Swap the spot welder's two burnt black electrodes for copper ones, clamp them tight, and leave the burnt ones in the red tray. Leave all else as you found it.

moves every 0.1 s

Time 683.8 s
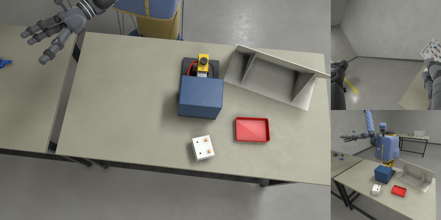C571 R399679358425508434442542570152t500408677i515590678m485590678e422598480

R502499501
B500504504
B498516516
R504498500 B496530531
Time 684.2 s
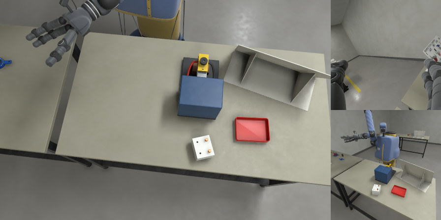C571 R408680356428508431440543568152t500408677i515590678m485590678e425598479

B494543544
B492552553
B491557559
B491557559
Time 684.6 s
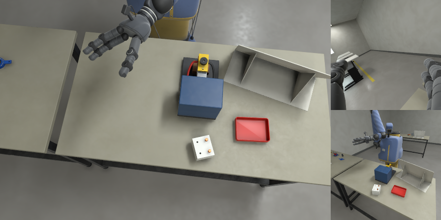C571 R461679345440508421430542558152t500408677i515590678m485590678e455598470

B492552554
B494544545
B496531532
B498516517
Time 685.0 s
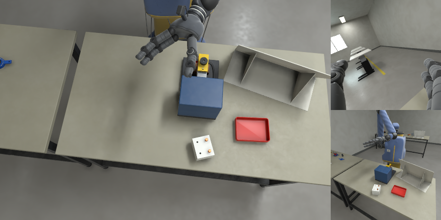C571 R500679343449508414424542549152t500408677i515590678m485590678e481598466

hold
hold
hold
hold
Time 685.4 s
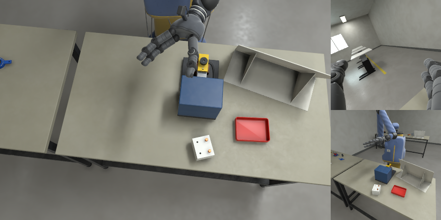C571 R499679343450508414424542549152t500408677i515590678m485590678e483598466

hold
hold
hold
hold
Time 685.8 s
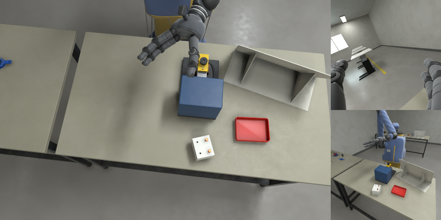C571 R499679343450508414424542549152t500408677i515590678m485590678e483598466

hold
hold
hold
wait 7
R504502506502497500500t500502500i500499500m500499500e499497510
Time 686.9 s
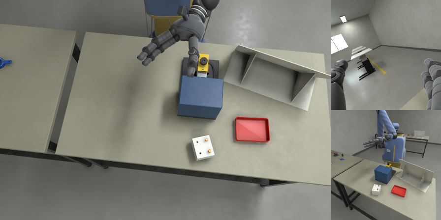C571 R499679343450508414424542549152t500408677i515590678m485590678e483598466

R506506511505495500500t500510500i500490500m500490500e490494515
R507508515507493499500t500512500i500488500m500488500e479493511
R507510514508492499500t500511499i500489499m500489499
R508512515510490500500t500508499i500490499m500490499
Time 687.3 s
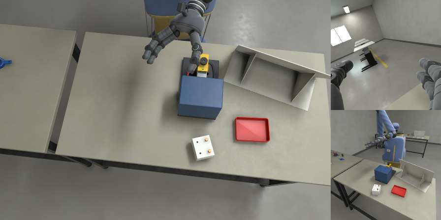C571 R502683348458516411419539545135t500420677i515578678m485578678e476595472

R511514518511489500500t500506500i500489500m500489500
R511515521512488500500t500506500i500488500m500488500e449498499
R512516522512487501500t500506500i500488500m500488500e441502490
R511516521512486501500t500507500i500488500m500488500e434509477
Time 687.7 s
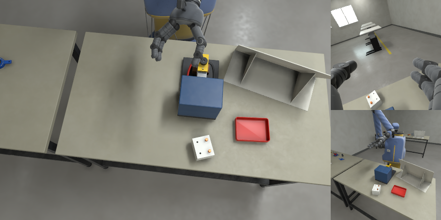C571 R507690356474531408412531536113t500428677i515564678m485564678e457594472

R511517520513486501500t500508500i500488500m500488500e436512476
R511516519513486502500t500508500i500488500m500488500e445511484
R513515520512486503500t500509500i500488498m500488498e447516480
R513515521512486503500t500509500i500488492m500488492e446521472
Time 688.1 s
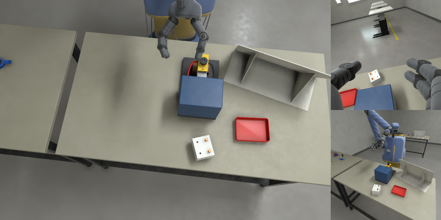C571 R512698365491546412405523522089t500438677i515550678m485550678e434599464

R511517520512486503500t500510500i500488487m500488487e451521476
R511517519511486503500t500510500i500488485m500488485e457520479
R512516520511485504500t500510498i500490490m500490490e459526471
R512515519511485505500t500512490i500496495m500497495e462526472
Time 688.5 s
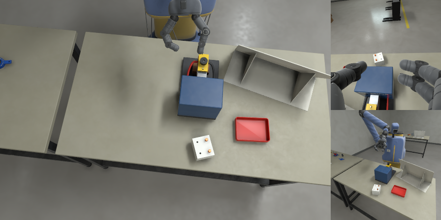C571 R517706374506560420401515504061t500450676i515533662m485533662e416607454

R511516518511486505500t500512485i500497498m500497498e469521481
R512516519511486505500t500511485e475517486
R513515519510485505500t500509494i500498499e478515487
R512516519510485505500t500506503i500493498m500493498e481515487
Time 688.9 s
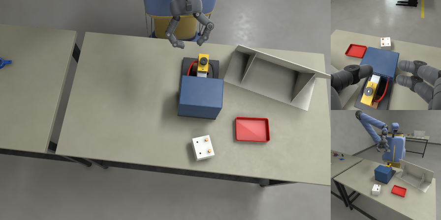C571 R522713382516571432401508485043t500465660i515531660m485531660e407614448

R512517518510485506500t500497503i500500501m500499500e484515486
R512516518510485506500t500499497i500501501e488514486
R512516518510485506500t500501495i500503501m500503501e492512486
R511515518509486506500t500500497i500500499m500501500e495511486
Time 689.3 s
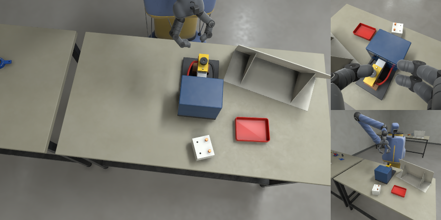C571 R527721390523582447407503464041t500466660i515530660m485529660e404618443

R510513516508488506500t500506498i500494498m500495498e498510487
R510511513507489505500t500501499i500501500m500501500e499508489
R508509511505491504500
R506507510504493503500t500499500
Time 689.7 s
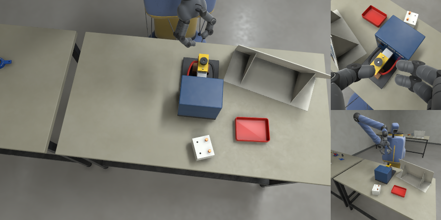C571 R530726395524588459413500450038t500468659i515529660m485529659e405620439

R505505508503494502500
R504503504502497501500
R502501502501499501500
hold
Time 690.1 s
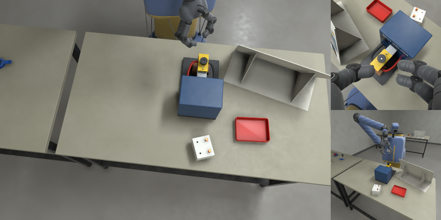C571 R531728397524590463416500445040t500468659i515530660m485530660e406621437

hold
hold
R501498501
R502498502
hold
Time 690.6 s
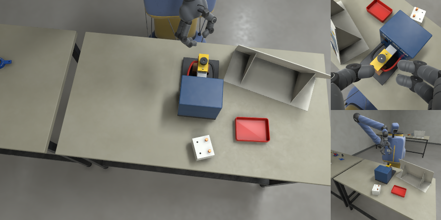C571 R531728398524590463416500445040t500468659i515530660m485530660e406621437

hold
hold
R503502500503504500500
R505506499506507500500
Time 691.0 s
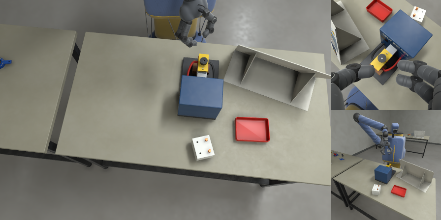C571 R532728398523590464415501447040t500468659i515530660m485530660e407621436

R508510498509510500500
R508512497510513501500
R508513497511514501500
R509514498511515502500e520504483
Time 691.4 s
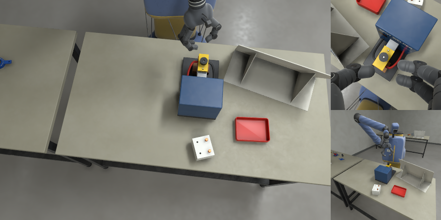C571 R534734396517595474407507464040t500468659i515531660m485530660e415622429

R509515497511515502500e523504483
R509514497510515503500
R508514497510516503500
R508514497510516504500
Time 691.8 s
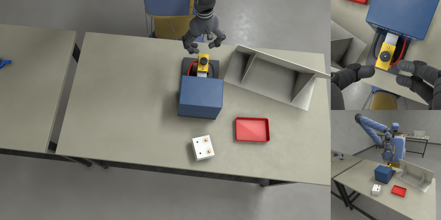C571 R538740395508599487401507488040t500468659i515531660m485530660e425624422

R508514497509514504500
R508512497508513504500
R506509498506511503500
R505506500504508503500
